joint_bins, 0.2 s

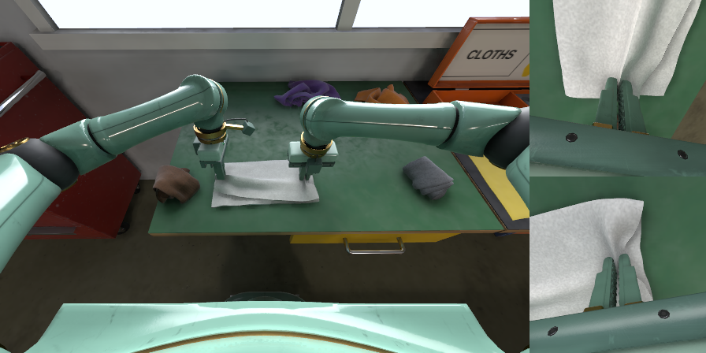R joints 89 32 -96 104 107 -97 102, 469 -114 818, 0 0 -100, 3 -100 0, 5. L joints 76 29 -73 97 124 -126 20, 461 121 840, -20 0 -98, -98 1 20, 4. Torso joints 259. Base. Head 0 57. Camera 169 0 1279, 54 0 -84, 0 -100 0

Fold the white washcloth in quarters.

128 128 128 128 128 128 128 10 142 120 119 104 162 117 126 4 128 128 128 128 128 128
